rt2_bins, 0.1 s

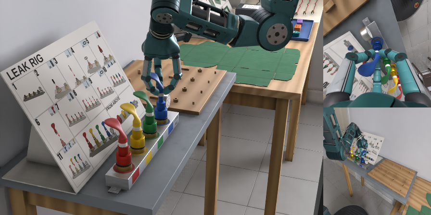R 402 34 114, 0 0 -100, -30 95 0, 12, tips 0 -14 152, 11 6 152, -14 8 152. Base. Camera 262 1167 605, 11 -90 -43, -99 -12 0

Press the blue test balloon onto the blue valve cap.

0 128 128 127 128 128 128 255 128 128 128 128 128 128 128 128 128 128 128 128
